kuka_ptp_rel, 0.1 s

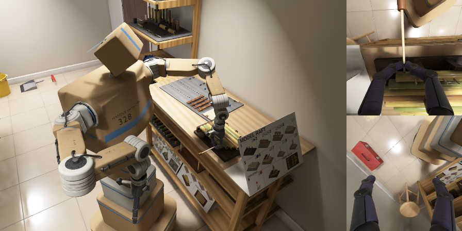R joints 102 41 -103 123 -83 6 61, 317 -276 142, -4 -4 -100, -35 94 -3, 126, tips 0 -74 146, 0 74 147. L joints 100 26 -127 82 -57 13 119, 441 276 58, -1 -1 -100, -88 48 0, 0, tips 0 7 145, 0 -7 145. Torso joints 525. Base. Camera 702 -695 1010, -39 70 -60, 87 49 1

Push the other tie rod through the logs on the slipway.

L: SET_thumb({thumb_x 0.0, thumb_y 3.3, thumb_z 1.2})
L: SET_index({index_x 0.0, index_y -5.1, index_z 1.1})
